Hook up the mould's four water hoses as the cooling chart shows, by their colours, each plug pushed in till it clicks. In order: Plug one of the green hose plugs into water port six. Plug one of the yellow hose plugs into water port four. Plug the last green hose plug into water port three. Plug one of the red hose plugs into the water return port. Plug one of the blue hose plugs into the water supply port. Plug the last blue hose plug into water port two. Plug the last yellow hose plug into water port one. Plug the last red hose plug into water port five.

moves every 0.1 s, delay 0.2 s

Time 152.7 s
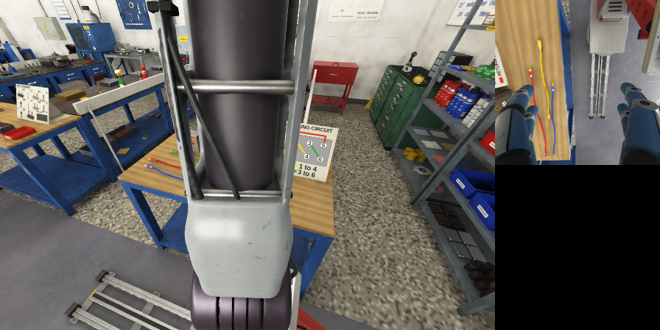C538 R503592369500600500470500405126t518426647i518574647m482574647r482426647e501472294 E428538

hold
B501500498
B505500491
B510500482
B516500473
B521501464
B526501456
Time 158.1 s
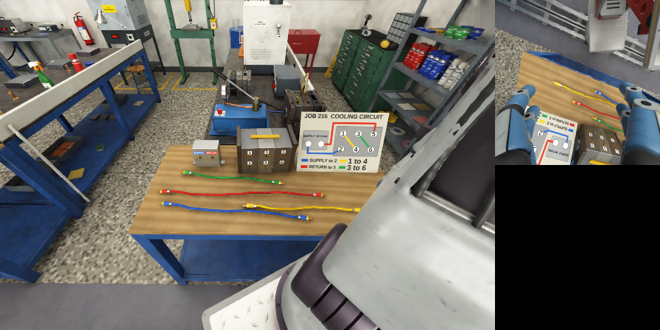C545 R602593329500600500407500465121t518432647i518568647m482568647r482432647e551470279 E475545

R466535536500530500500t500506500i500489500m500489500r500511500
R464537538501531500500t500505500i500489500m500489500r500511500
R464538538501531500500t500505500i500489500m500489500r500511500
R463539538501532501500t500507500i500489500m500489500r500511500
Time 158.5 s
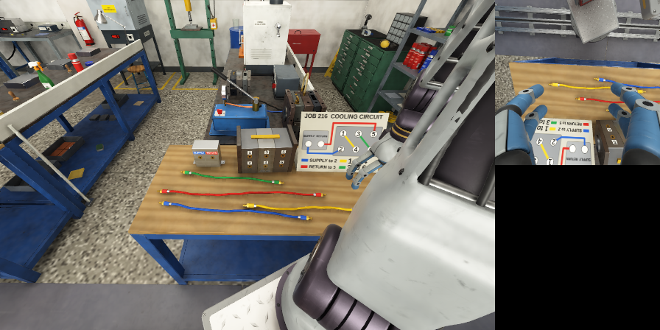C545 R588607343501600499400501504097t518443647i518555647m482555647r482445647e555473295 E475545

R463539539501532501500t500508500i500489500m500489500r500511500
R464539538501531500500t500508500i500489500m500489500r500511500
R464539539501531500500t500508500i500489500m500489500r500511500
R465538538501532501500t500508500i500489500m500489500r500511500
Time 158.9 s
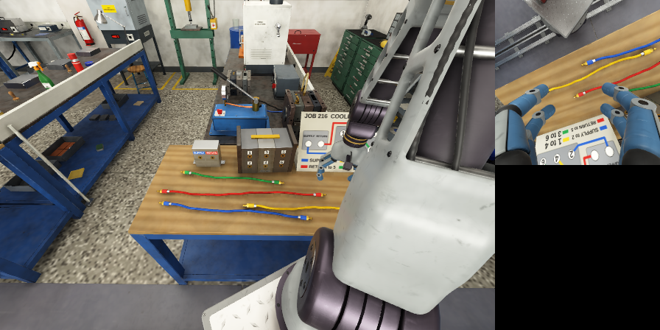C545 R572624360500600499413501549075t518451647i518542647m482542647r482458647e555482316 E475545

R465538539501532501500t500508500i500489500m500489500r500512500
R465538539501532500500t500509500i500494500m500494500r500506500
R463538540501532500500t500510500i500495500m500495500r500505500
R463537539501531500500t500511500
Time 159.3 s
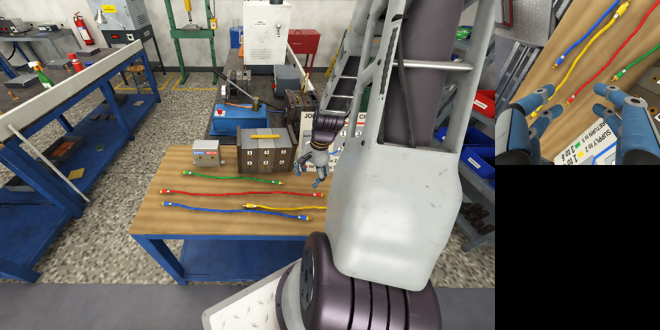C545 R557641376500600499445501584052t518461647i518529647m482529647r482471647e548495337 E475545

R464537538501531500500t500503499i500493498m500493498r500507498
R467534535501528501500t500509497i500484495m500484495r500516495
R472529530501523501500t500503500i500501500m500501500r500499500
R480521521501516500500
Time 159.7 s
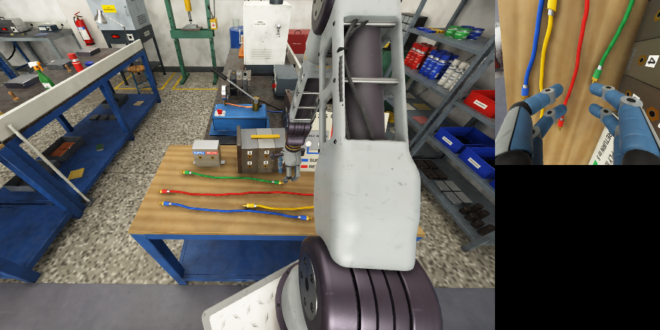C545 R541657392500600499488501599036t518471646i518523646m482523646r482477646e539511352 E475545

R487513513501510500500
R494506507
Ri500501500m500501500
hold
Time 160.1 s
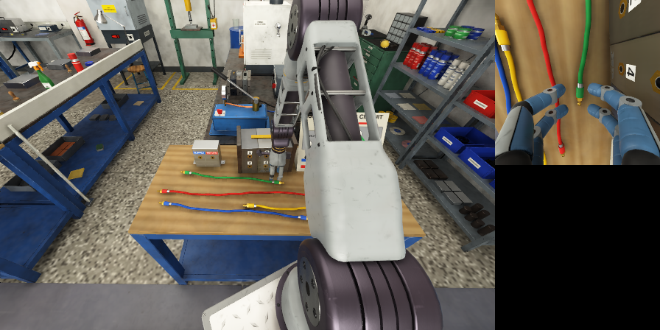C545 R533665400500600500510500600035t518475647i518525647m482525647r482475647e534518357 E475545

hold
R501503500500501500500
R500508500t500502500i500498500m500498500r500502500
R500515500500502500500t500503499i500497499m500497499r500503499
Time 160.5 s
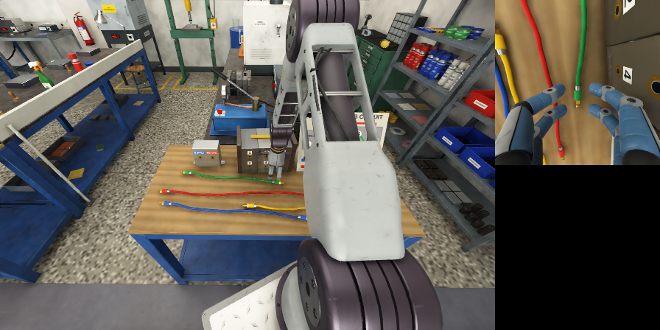C545 R533665400500600500510500599035t518474647i518525647m482525647r482475647e535519357 E475545

R499521501500502500500t500508498i500489497m500489497r500511497
R499523501500502500500t500502500i500498500m500498500r500502500
R499523500t500504499i500494499m500494499r500506499
R500517500t500498501i500504502m500504502r500496502
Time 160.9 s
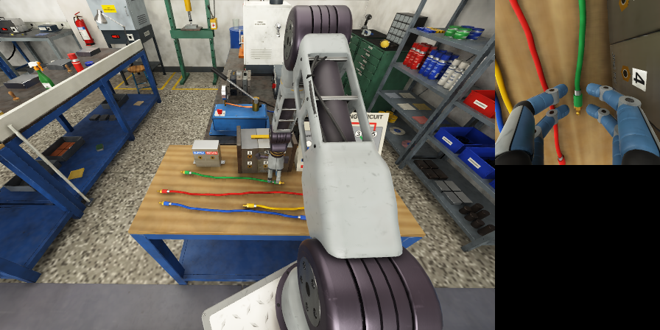C545 R532674401500600500513500599022t518480646i518519645m482519645r482481645e534525361 E475545

R500510501t500498501i500503501m500503501r500497501
R500504500
hold
R500500500
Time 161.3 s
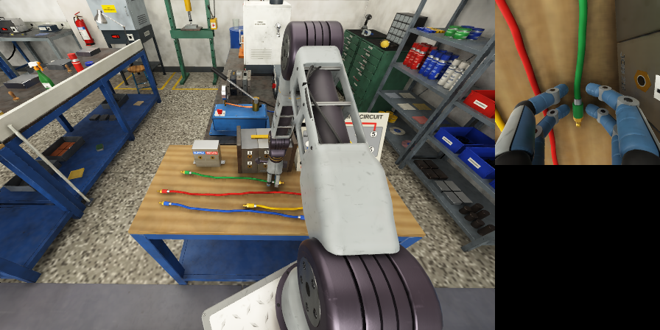C545 R532679401500600500513500599027t518478647i518521646m482521646r482479646e534530363 E475545

Rt500504500i500497500m500497500r500503500
Rt500505500i500496500m500496500r500505500
Rt500506500i500496500m500496500
Rt500505500i500495500m500495500r500505500
Rt500505500i500496500m500496500r500505500
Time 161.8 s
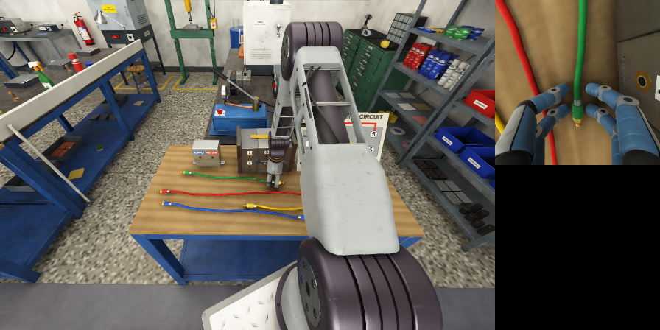C545 R532679401500600500513500599021t518482647i518519646m482519646r482481647e534530363 E475545

Rt500505500i500495500m500495500r500505500
Rt500505500i500495500m500500501r500501500
Rt500506500i500495500m500501500r500499500
Rt500506499i500495500m500500499
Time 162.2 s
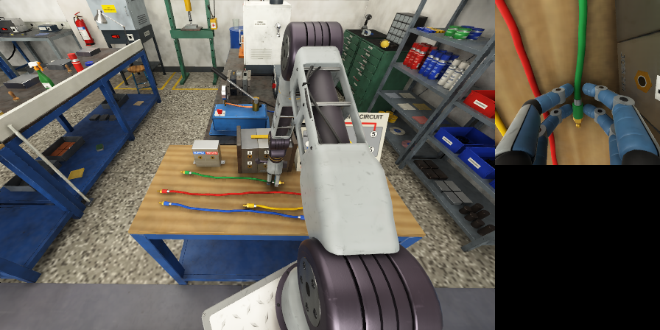C545 R532679401500600500513500599010t518488647i518514646m482516647r482485647e534529363 E475545

Rt500507499i500494500
Rt500503499
Rt500509496i500490496m500491497r500509497
Rt500519490i500476487m500477490r500524489
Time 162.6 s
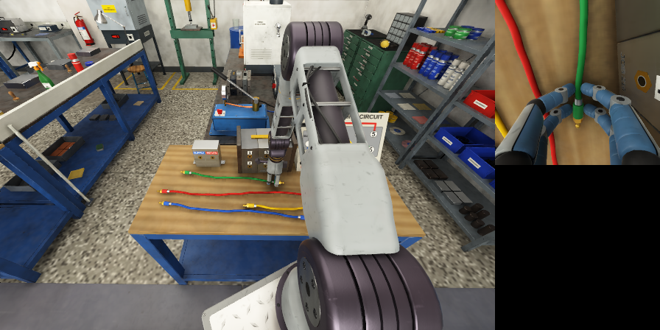C545 R532679401500600500513500599007t518490648i518513648m482517647r482484647e534529363 E475545

Rt500528484i500465478m500466482r500535481
Rt500529483i500463476m500464480r500535479
hold
hold
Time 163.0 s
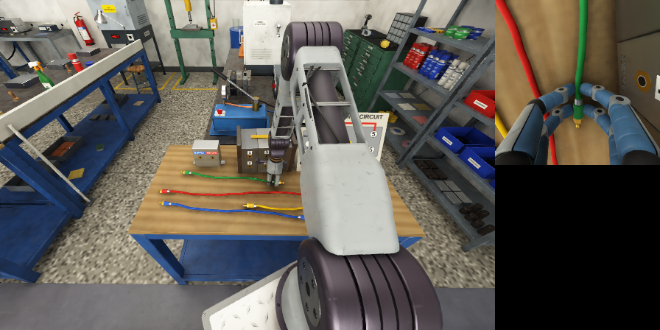C545 R532679401500600500513500599005t518491648i518512647m482515646r482488646e534529363 E475545

hold
R500493500
R500487500500498500500
R501484500500490500500
R502487499500481500500
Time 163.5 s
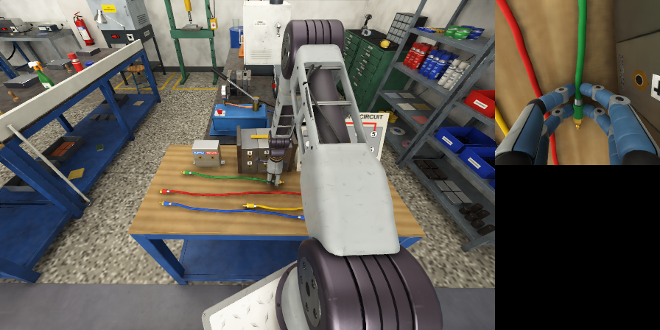C545 R532676401500600500512500599005t518491648i518511647m482515646r482488646e534527362 E475545

R503488499500474500500
R503491499500470500500
R503492499500468500500
R504492498500468500500
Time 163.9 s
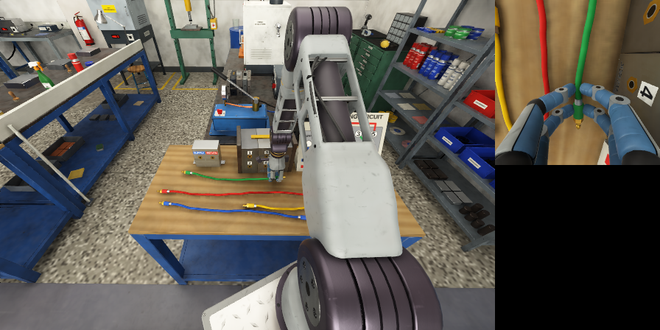C545 R533671400500600500477500597005t518491648i518511647m482515646r482488646e535523359 E475545

R506493497500468500500
R507494497500468500500
R507496497500468500500
R508498497500468500500
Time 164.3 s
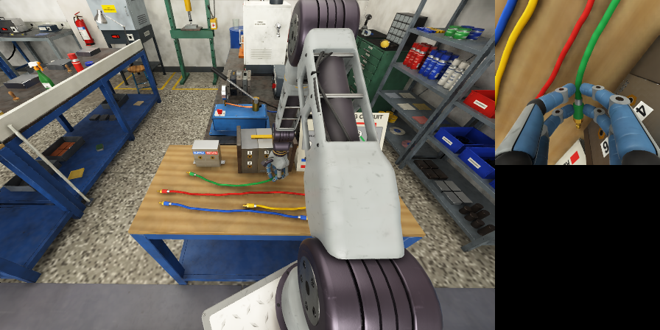C545 R536668399500600500434500575005t518491648i518511647m482515646r482488646e537520358 E475545

R509499497500468500500
R509500496500468500500
R509501497500468500500
R509502498500469499500
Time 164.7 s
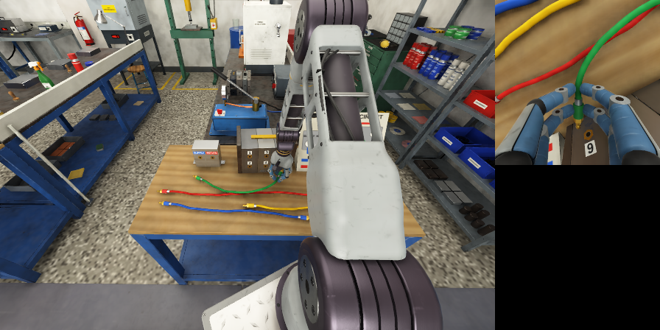C545 R539667398499600500407499537005t518491648i518511647m482515646r482488646e539519357 E475545

R510502499500472499500
R511503501500477500500
R510503507500486500500
R506502512
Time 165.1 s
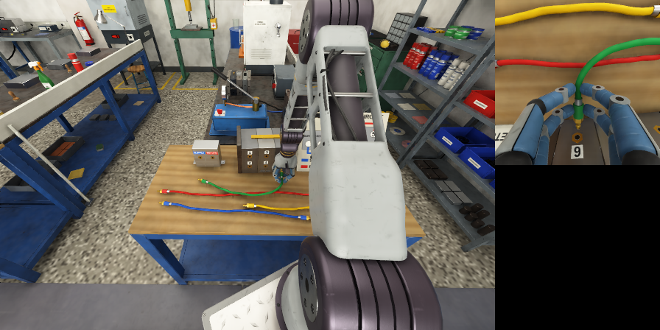C545 R544668398500600500400500496005t519491648i518511647m482514646r482488646e542520358 E475545

R503501509500499500500
hold
hold
hold
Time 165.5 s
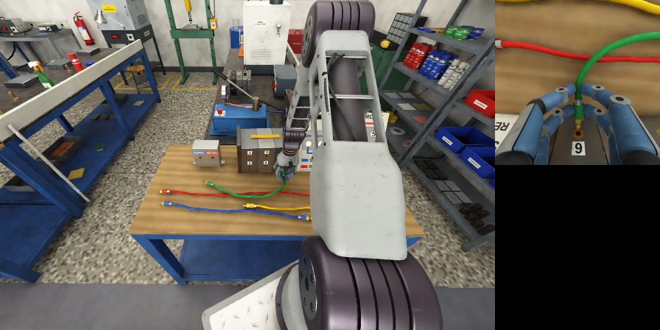C545 R546669401500600500400500491005t519491648i518511647m482514646r482488646e543522359 E475545

hold
R499499504
R499499508
R499500509
R499500509
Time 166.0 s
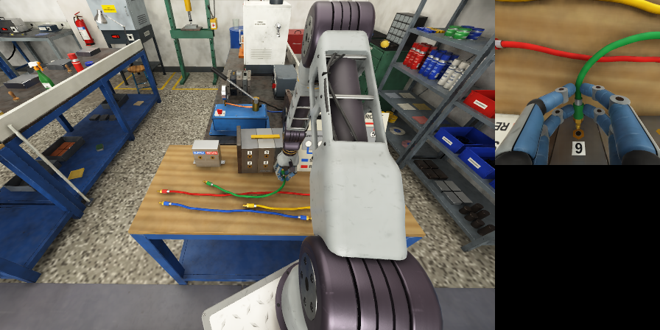C545 R545669402500600500400500491005t519491648i518511647m482514646r482488646e543522359 E475545

R499500510
R500499511
R500499511
R500499515
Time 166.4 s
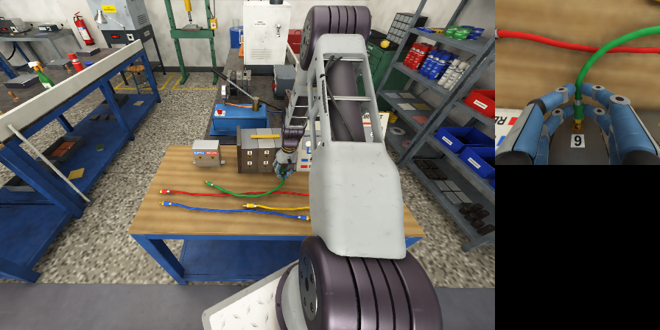C545 R545669406500600500400500491005t519491648i518511647m482514646r482487646e543524360 E475545

R499500515
R499500517
R500500515
Rt500529483
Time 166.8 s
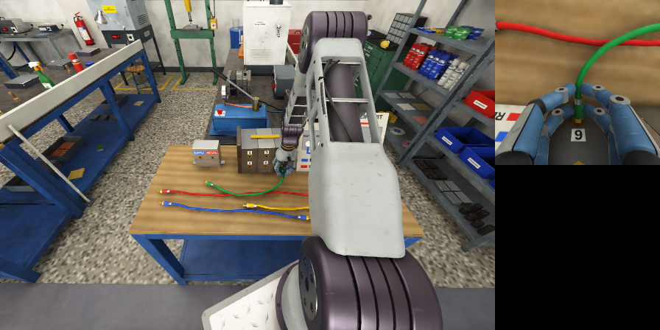C545 R545669410500600499400500492005t519491648i518511647m482514646r482487646e543526361 E475545

hold
hold
R500500507
R500500503
R500500501
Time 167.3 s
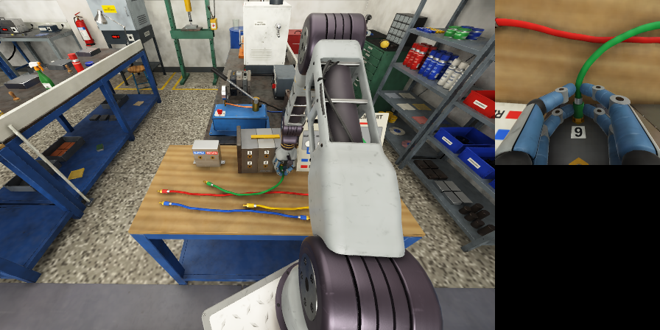C545 R545669410500600498400500491005t519491648i518512647m482514646r482488646e543526361 E475545

R500500499
R500500499
hold
hold
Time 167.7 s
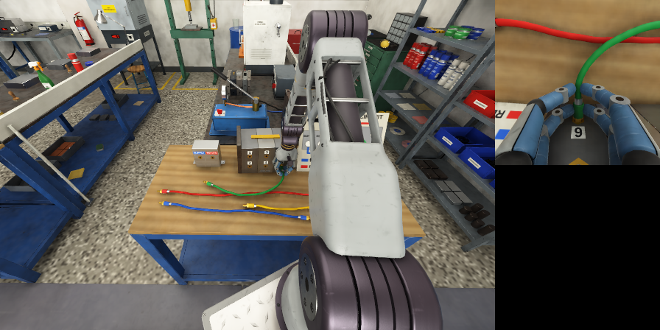C545 R545669409500600500400500491005t519491648i518511647m482514646r482488646e543525360 E475545

R500501498
R500501497
hold
R500501497500500500500
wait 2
